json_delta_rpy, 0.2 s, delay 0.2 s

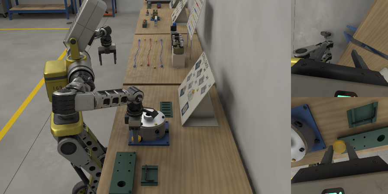R 251 -416 118, 0 -1 -100, -29 -96 1, 40. L 234 358 165, 0 0 -100, 100 -7 0, 80. Base. Camera 51 -1472 912, 20 85 -48, 97 -24 -2

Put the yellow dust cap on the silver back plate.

{"right": {"position": {"x": 22.9, "y": 38.0, "z": 8.4}, "grip": 0.28}}
